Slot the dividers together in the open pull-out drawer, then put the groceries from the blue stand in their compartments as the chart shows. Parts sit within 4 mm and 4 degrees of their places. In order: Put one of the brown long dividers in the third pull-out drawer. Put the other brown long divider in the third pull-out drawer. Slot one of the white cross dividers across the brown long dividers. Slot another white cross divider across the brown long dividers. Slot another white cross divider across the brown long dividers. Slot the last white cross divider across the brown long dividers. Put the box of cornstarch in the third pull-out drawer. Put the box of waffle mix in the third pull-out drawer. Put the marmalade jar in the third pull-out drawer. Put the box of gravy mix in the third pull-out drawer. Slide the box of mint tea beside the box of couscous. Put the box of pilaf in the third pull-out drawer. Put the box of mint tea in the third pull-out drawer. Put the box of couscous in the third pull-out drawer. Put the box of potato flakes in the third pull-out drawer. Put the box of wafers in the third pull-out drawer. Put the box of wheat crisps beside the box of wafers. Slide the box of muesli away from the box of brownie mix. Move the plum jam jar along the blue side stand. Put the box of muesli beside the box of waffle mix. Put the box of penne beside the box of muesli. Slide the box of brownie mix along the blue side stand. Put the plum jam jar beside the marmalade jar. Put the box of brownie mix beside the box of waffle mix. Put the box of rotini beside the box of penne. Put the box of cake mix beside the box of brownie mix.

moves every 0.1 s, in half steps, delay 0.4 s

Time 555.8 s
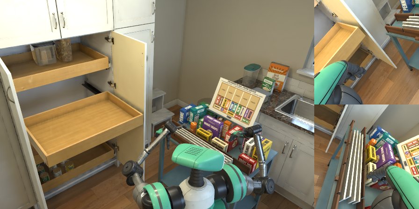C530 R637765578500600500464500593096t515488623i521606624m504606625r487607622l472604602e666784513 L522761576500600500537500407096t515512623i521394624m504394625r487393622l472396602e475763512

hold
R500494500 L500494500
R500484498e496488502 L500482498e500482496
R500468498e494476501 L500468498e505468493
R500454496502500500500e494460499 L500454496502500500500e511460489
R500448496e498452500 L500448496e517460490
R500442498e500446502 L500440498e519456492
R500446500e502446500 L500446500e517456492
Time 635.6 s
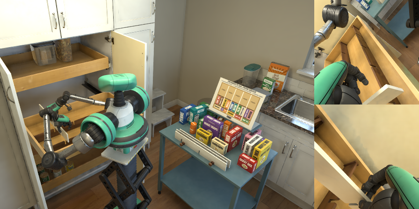C530 R313773646475593525424497435003t514538624i524555625m506556625r490543556l478542551e421748666 L350766607486598516426500433029t515484624i516423625m506457574r490460566l478461560e365753516

R500498500 L502518500
hold
hold
hold
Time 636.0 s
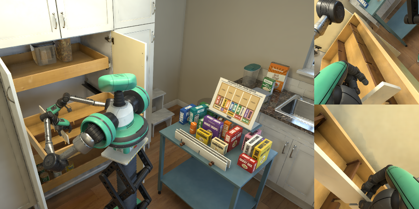C530 R313776646475594525424497435003t514538624i524555625m506556625r490543556l478542551e421749666 L350773607486598516426500433029t515484624i516423625m506457574r490460566l478461560e367755515

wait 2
Rt502517494i498493497m499492496 L502498498
hold
L502498500
L500498500
hold
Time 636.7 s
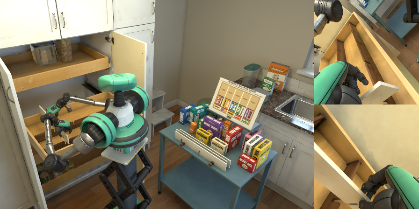C530 R313776646475594525424497435003t514538624i524555625m506556625r490543556l478542551e421749666 L350775607486598516426500433029t515484624i516423625m506457574r490460566l478461560e367756515

Lt500497500i500503500
Lt500495500i500505500
Lt500495500
Lt500496500i500505500
Lt500496500i500505500
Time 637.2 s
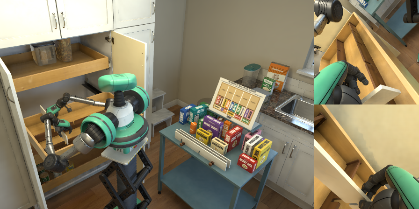C530 R313776646475594525424497435003t514538624i523556625m506556625r490543556l478542551e421749666 L350774607486598516426500433029t515484624i516423625m506457574r490460566l478461560e367756514

Lt499496500i499505500
Lt499496500i499505500
Lt500496500i500505500
Lt500496500i500506500
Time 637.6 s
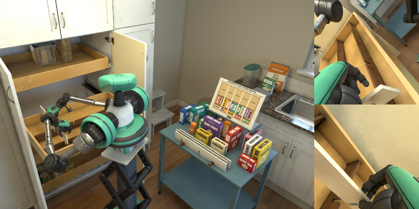C530 R313776646475594525424497435003t514538624i523556625m506556625r490543556l478542551e421749666 L350774607486598516426500433022t515479624i516428626m506457574r490460566l478461560e367756514

Lt500495500i500506500
Lt500495500i500506500
Lt500495500i501506500
Lt500495500i501506500
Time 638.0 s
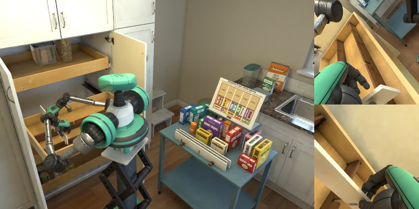C530 R313776646475594525424497435003t514538624i523556625m506556625r490543556l478542551e421749666 L350774607486598516426500433014t515474624i515433626m506457574r490460566l478461560e367756514

Lt500495500i501506500
Lt500495500i500506500
Lt500499499
Lt501491497i502511496m500500499r500500499l501500499
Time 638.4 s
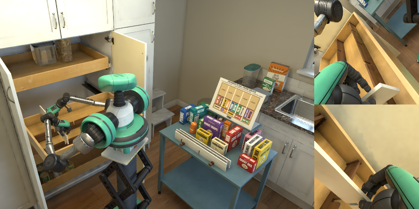C530 R313776646475594525424497435003t514538624i523556625m506556625r490543556l478542551e421749666 L350774607486598516426500433005t515468625i516441626m506457574r490460566l478461560e367756514

Lt502481493i503518492m501500497r500500497l501500497
Lt503473489i504521489
Lt503472489m500500497r500500497l501500497
Lm500500497r500500497l501500497
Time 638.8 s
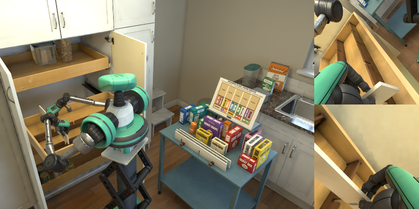C530 R313776646475594525424497435003t514538624i523556625m506556625r490543556l478542551e421749666 L350774607486598516426500433000t515466625i516447626m506457574r490460566l478461560e367756514

Lt503476490m500500497
Li504523489m500500497r500500497l500500498
hold
Lm500500497r500499497l500499498
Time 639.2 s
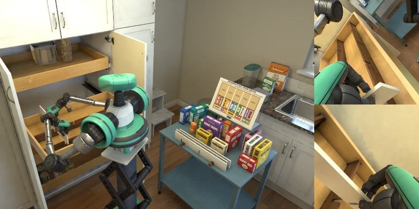C530 R313776646475594525424497435003t514538624i523556625m506556625r490543556l478542551e421749666 L350774607486598516426500433000t515465624i517448626m507457571r490460563l479461557e367756514

R502498498t502516495i499494498m500492497
R507500495t501513495i499495498m500493497
R511502489t501512496i500496499m500494498 Lm500499498r500499499l500499499
R514504486t501510497
R512506483i500497499m499495497
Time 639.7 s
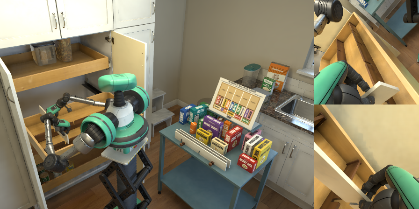C530 R313776646475594525424497435003t514538624i523556625m506556625r490543556l478542551e421749666 L350774607486598516426500433000t515463624i516447626m506457566r490460558l479460553e367756514

Rt504509497 Lm500499499r499499499l500499499
R505504495t505509497
R504502496m500496498
Rt505509498 Lt502477491r500498499
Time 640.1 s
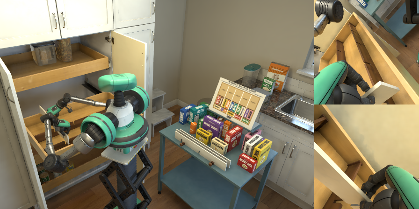C530 R315776644475594525424497435004t512537624i524556625m507556625r490543556l478542551e422750666 L350775607486598516426500433000t516463624i516447626m506456564r490459557l478459552e367756514

Rt504511497m500495498r500500501 L498498502502500500500
R502504496502500498500t505519493i498493497m499491496l501499501 L500502502504500500500
R503506494504500496500t505525489i498490496m499488494 L500506500506498499500
R505506491504500496500 L502506496
R510504487t506524490i498490496l500501499 L507502491
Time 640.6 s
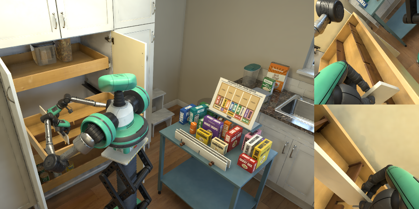C530 R315777643475594525424497435004t513537624i524556625m506556625r490543556l478542551e423751666 L350775607486598516426500433000t516463624i516447626m506455563r490458556l478458551e367756514

R514502484r500500499 L511500489502500500500
R516504486 L511500491
R509512493498500498500 L504504496500500498500
R500514498496500496500 L498506502496500498500
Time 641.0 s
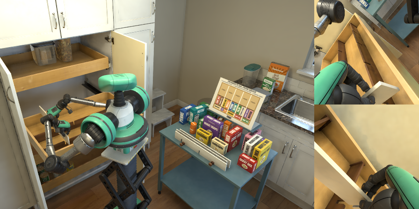C530 R315778643476593527424500435003t514538624i524555625m506556625r490543557l479541552e422751666 L351776607487597518426503433000t516464624i516447626m506455563r490457556l478458551e369757513

R498510496 L498506502
hold
L500500500
hold
